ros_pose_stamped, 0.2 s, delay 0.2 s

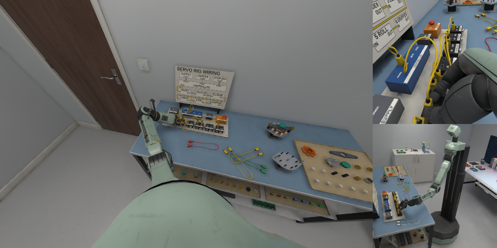R 778 6 70, 60 -23 -77, -40 -92 -4, 2, tips 20 42 148, 22 72 150, 8 54 75, -14 51 67. Base. Head -8 50. Camera 108 -10 777, 64 -9 -76, -13 -99 0
pose: {position: {x: 0.7777, y: 0.0062, z: 0.0695}, orientation: {x: 0.919, y: -0.199, z: 0.337, w: 0.054}}
gripper: {position: 0.0022}
thumb: {thumb_x: 0.0196, thumb_y: 0.0419, thumb_z: 0.1481}
index: {index_x: 0.0216, index_y: 0.0721, index_z: 0.1503}
middle: {middle_x: 0.0084, middle_y: 0.0543, middle_z: 0.0753}
ring: {ring_x: -0.0138, ring_y: 0.0515, ring_z: 0.0673}
base: {forward: 0.0000, left: 0.0000, turn_left: 0.000}
head: {pan: -0.133, tilt: 0.869}

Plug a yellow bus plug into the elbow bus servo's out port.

pose: {position: {x: 0.7641, y: 0.0107, z: 0.0900}, orientation: {x: 0.919, y: -0.200, z: 0.336, w: 0.053}}
gripper: {position: 0.0048}
thumb: {thumb_x: 0.0201, thumb_y: 0.0402, thumb_z: 0.1483}
index: {index_x: 0.0214, index_y: 0.0754, index_z: 0.1505}
middle: {middle_x: 0.0083, middle_y: 0.0542, middle_z: 0.0759}
ring: {ring_x: -0.0138, ring_y: 0.0515, ring_z: 0.0672}
base: {forward: -0.0002, left: 0.0000, turn_left: 0.000}
head: {pan: -0.131, tilt: 0.869}
